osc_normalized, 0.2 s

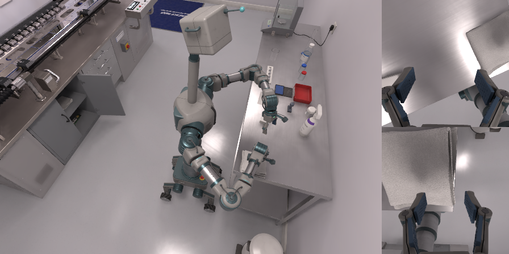R 412 -153 982, 2 3 -100, -1 -100 -3, 63. L 480 84 1083, 24 -15 -96, -52 -85 0, 94. Base. Camera 190 -814 2213, -14 57 -81, 97 24 0

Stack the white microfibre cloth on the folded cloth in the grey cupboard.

[-0.087, 0.002, -0.018, 0.123, -0.073, -0.544, -0.31, 0.006, 0.002, 0.009, 0.000, 0.000, 0.000, -0.95, 0.000, 0.000, 0.000]
